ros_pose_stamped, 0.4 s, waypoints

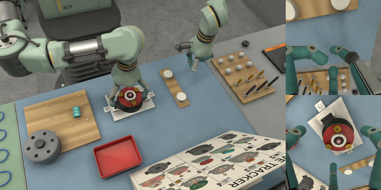R 493 51 101, 0 -1 -100, -45 89 -1, 116, tips 0 -66 147, 57 33 147, -57 33 147. L 458 358 79, 0 0 -100, -94 -34 -1, 9, tips 0 0 147, 16 -10 108, -16 -10 109. Base. Camera 845 -93 721, -44 27 -86, 40 91 8
right_pose: {position: {x: 0.4927, y: 0.0515, z: 0.1015}, orientation: {x: 0.232, y: -0.973, z: 0.003, w: 0.001}}
right_gripper: {position: 0.1160}
right_thumb: {thumb_x: 0.0000, thumb_y: -0.0664, thumb_z: 0.1468}
right_index: {index_x: 0.0568, index_y: 0.0330, index_z: 0.1468}
right_middle: {middle_x: -0.0572, middle_y: 0.0329, middle_z: 0.1466}
left_pose: {position: {x: 0.4584, y: 0.3584, z: 0.0787}, orientation: {x: -0.820, y: 0.573, z: 0.000, w: 0.003}}
left_gripper: {position: 0.0094}
left_thumb: {thumb_x: 0.0000, thumb_y: -0.0002, thumb_z: 0.1468}
left_index: {index_x: 0.0164, index_y: -0.0097, index_z: 0.1084}
left_middle: {middle_x: -0.0163, middle_y: -0.0096, middle_z: 0.1085}
base: {forward: 0.0000, left: 0.0000, turn_left: 0.000}

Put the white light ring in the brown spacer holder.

right_pose: {position: {x: 0.4887, y: 0.0731, z: 0.0872}, orientation: {x: 0.258, y: -0.966, z: 0.000, w: -0.001}}
right_gripper: {position: 0.1168}
right_thumb: {thumb_x: 0.0000, thumb_y: -0.0670, thumb_z: 0.1467}
right_index: {index_x: 0.0569, index_y: 0.0332, index_z: 0.1467}
right_middle: {middle_x: -0.0572, middle_y: 0.0330, middle_z: 0.1466}
left_pose: {position: {x: 0.4586, y: 0.3580, z: 0.0795}, orientation: {x: -0.820, y: 0.572, z: 0.000, w: 0.003}}
left_gripper: {position: 0.0095}
left_thumb: {thumb_x: 0.0000, thumb_y: -0.0006, thumb_z: 0.1468}
left_index: {index_x: 0.0165, index_y: -0.0098, index_z: 0.1087}
left_middle: {middle_x: -0.0165, middle_y: -0.0098, middle_z: 0.1093}
base: {forward: 0.0001, left: -0.0001, turn_left: 0.000}
